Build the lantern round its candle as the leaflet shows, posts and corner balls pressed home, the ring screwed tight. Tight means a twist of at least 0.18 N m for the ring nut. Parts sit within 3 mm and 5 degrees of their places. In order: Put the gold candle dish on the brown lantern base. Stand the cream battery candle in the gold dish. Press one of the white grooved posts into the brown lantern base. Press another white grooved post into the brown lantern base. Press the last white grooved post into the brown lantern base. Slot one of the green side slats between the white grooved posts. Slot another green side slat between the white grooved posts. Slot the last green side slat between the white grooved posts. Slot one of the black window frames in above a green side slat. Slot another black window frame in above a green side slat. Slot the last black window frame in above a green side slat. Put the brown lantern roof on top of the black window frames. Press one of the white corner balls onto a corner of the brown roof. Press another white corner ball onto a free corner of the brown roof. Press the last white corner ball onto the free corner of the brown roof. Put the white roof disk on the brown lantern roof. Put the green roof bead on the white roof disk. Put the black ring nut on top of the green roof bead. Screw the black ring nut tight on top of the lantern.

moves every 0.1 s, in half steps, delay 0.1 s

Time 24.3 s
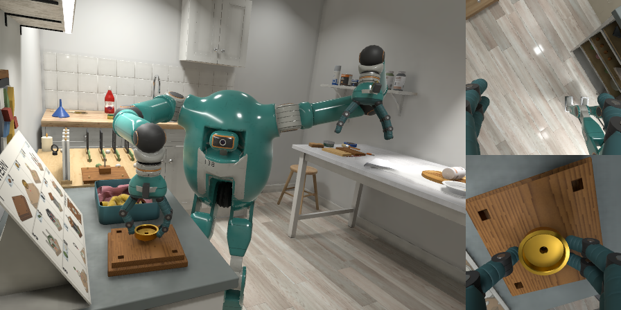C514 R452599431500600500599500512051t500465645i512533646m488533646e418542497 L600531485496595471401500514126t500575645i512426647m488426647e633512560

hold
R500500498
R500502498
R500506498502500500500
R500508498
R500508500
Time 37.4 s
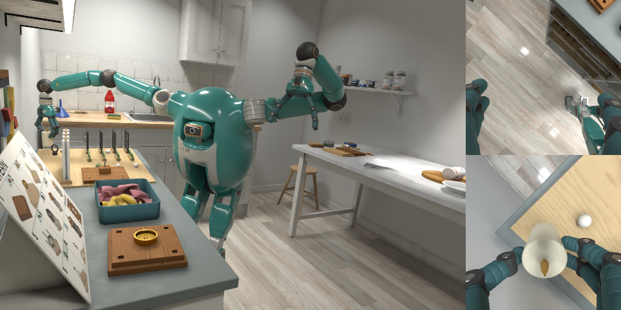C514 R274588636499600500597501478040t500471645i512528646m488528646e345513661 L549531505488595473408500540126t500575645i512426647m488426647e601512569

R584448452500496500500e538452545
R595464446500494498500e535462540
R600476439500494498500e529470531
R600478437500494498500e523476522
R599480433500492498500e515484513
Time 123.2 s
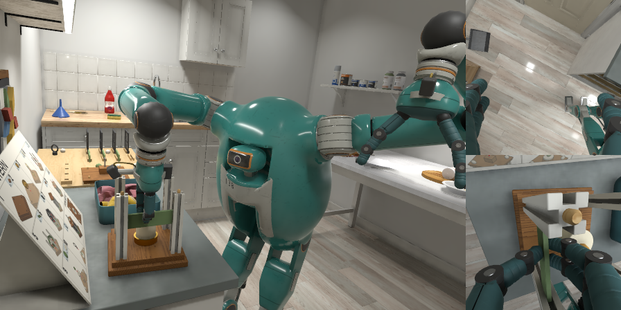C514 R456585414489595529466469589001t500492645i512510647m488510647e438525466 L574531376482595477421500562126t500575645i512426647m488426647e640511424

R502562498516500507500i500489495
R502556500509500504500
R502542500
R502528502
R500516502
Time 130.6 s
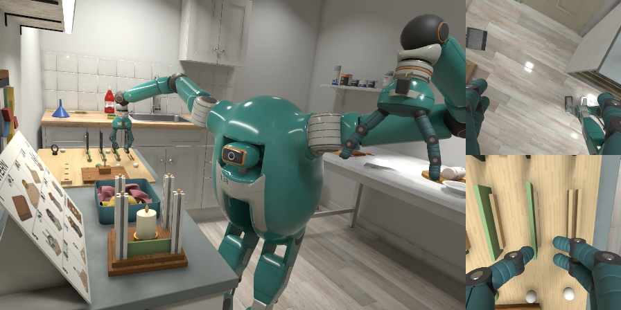C514 R369596628500600500589500545022t500480645i512519647m488519646e438513612 L570531384481595477421500562126t500575645i512426647m488426647e636511433

R481502516
R471506526
R465508529
R474510522
R486512511
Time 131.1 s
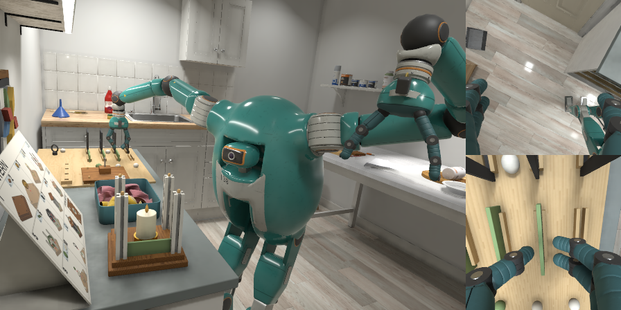C514 R362597634500600500589500545022t500480645i512519647m488519646e429518608 L569531384481595477421500562126t500575645i512426647m488426647e636511433

hold
R500502502500500500500
hold
hold
R500506500
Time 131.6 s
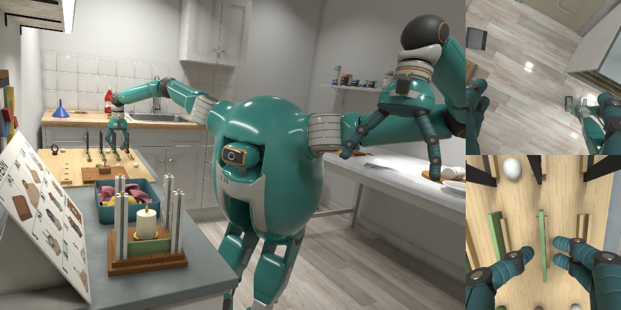C514 R361598634500600500589500545022t500480645i512519647m488519646e428519607 L570531384481595477421500562126t500575645i512426647m488426647e636511433

R500514500
R498522500
R498528500
R500524500e504526507
R500516500e511532514
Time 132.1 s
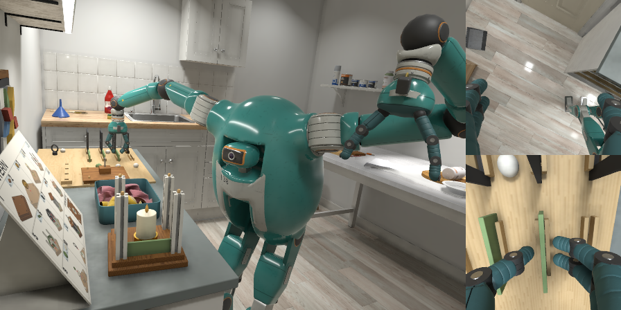C514 R361604634500600500589500545022t500480645i512519647m488519646e427522607 L569531384481595477421500562126t500575645i512426647m488426647e636511433

R500510500e508522509
hold
hold
hold
Rt500504500i500496500m500496500
Ri500495500m500495500
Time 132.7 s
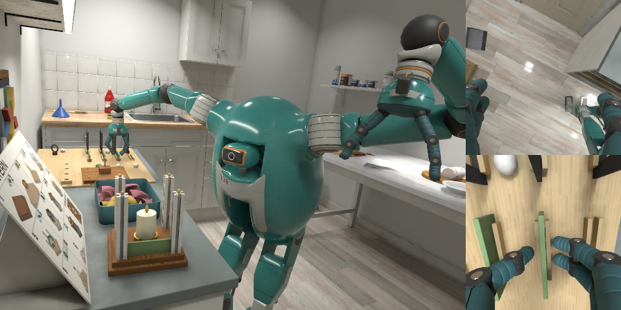C514 R361605634500600500589500545022t500480645i512519647m488519646e428525608 L570531384481595477421500562126t500575645i512426647m488426647e636511433

Rt500504500i500495500
Rt500504500i500495500m500495500
Rt500504500i500495500m500495500
Rt500504500i500495500m500495500
Rt500504500i500495500m500495500
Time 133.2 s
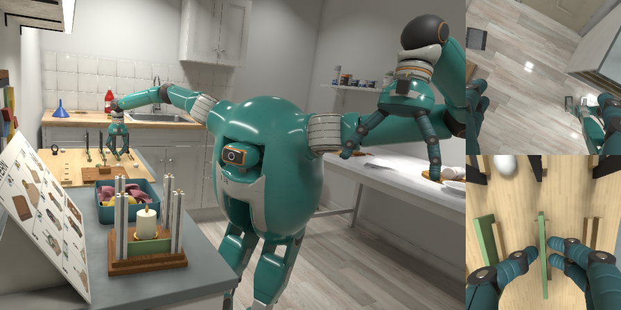C514 R361605634500600500589500545008t500487645i512512647m488512647e428525608 L570531384481595477421500562126t500575645i512426647m488426647e636511433

Rt500504500i500495500m500495500
Rt500499500i500494500m500495500
Rt500504498i500496498m500497498
Rt500512494i500491495m500492495
Rt500521490i500487493m500487493
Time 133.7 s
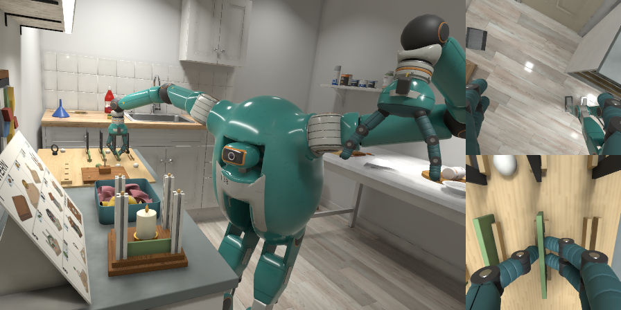C514 R362605634500600500589500545003t500488645i512508647m488508647e428525608 L570531384481595477421500562126t500575645i512426647m488426647e636511433

Rt500521489i500485492m500486493
hold
R500498500t500519490m500485493
R500490500
R500478498
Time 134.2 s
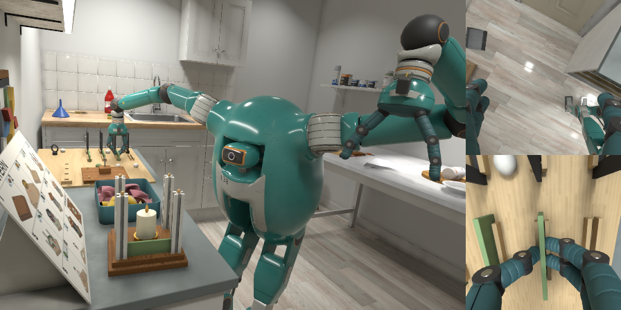C514 R361604634500600500589500545000t500490645i512508646m488508646e428525608 L570531384481595477421500562126t500575645i512426647m488426647e636511433

R502462489
R503450473
R509450441
R515458411
R517462394500502498500e533470512
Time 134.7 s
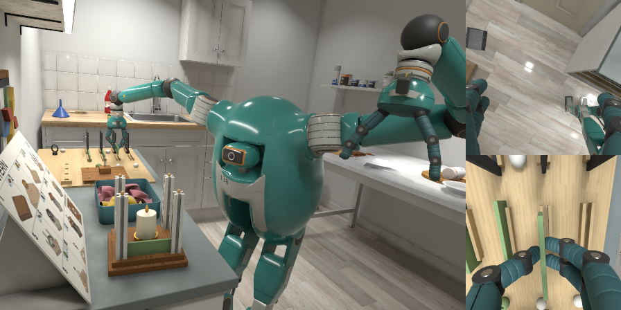C514 R363593622500600500589500545000t500490645i512508646m488508646e435515611 L570531385481595477421500562126t500575645i512426647m488426647e636511433

R516462389
R518462386
R521464390500502498500
R523466389e502490498
R523468391e495496495
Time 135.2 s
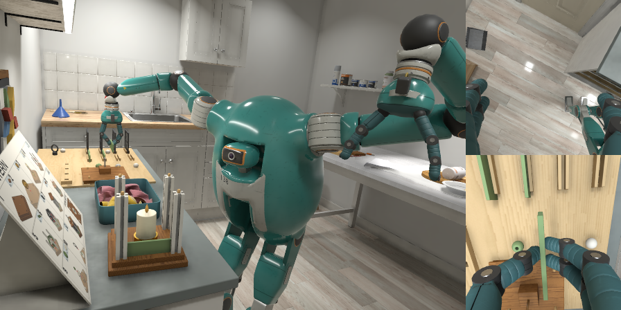C514 R368583595501600501590499544000t500490645i512508646m488508646e439509611 L570531384482595477421500562126t500575645i512426647m488426647e636511433

R523470389498502498500e488494490
R524476389e479494486
R526478387e474496483
R530478388500502498500e467500478
R532478385e460502473
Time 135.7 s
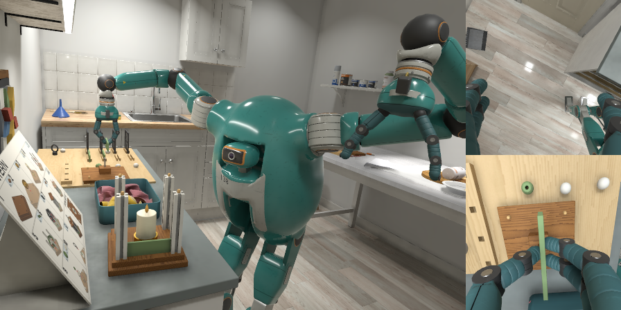C514 R375576564501600501590499543000t500490645i512508646m488508646e433508607 L570531384482595477421500562126t500575645i512426647m488426647e636511433

R532478385e455502468
R534482387500502498500e452502463
R537482389e448504455
R539480390e447506448
R539478390
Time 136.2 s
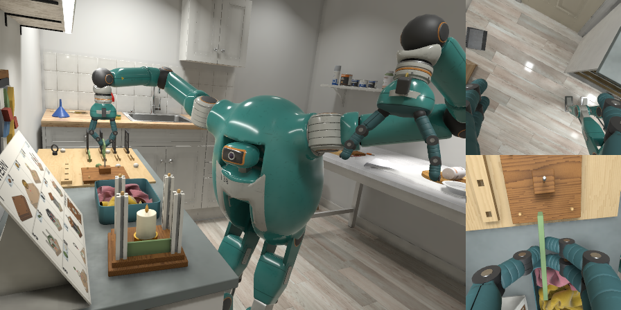C514 R384570533502600501591498541000t500490645i512508646m488508646e419509596 L570531384482595477421500562126t500575645i512426647m488426647e636511433

R541478390500502498500
R543478391
R545478391
R545476391500502500500e453504408
R545476391e460500402
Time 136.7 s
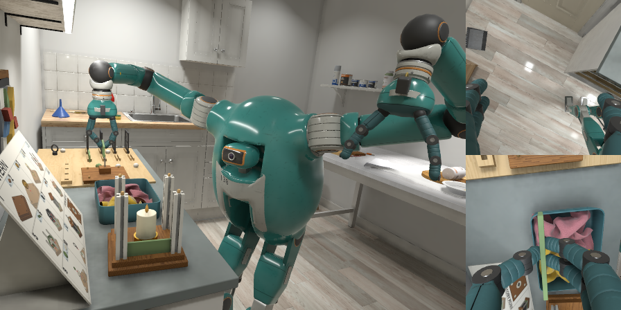C514 R396564503503600501591497540000t500490645i512508646m488508646e404511573 L570531384481595477421500562126t500575645i512426647m488426647e636511433

R548478392500502498500e469496396
R548480394
R550480396
R552480396500502500500
R554480395
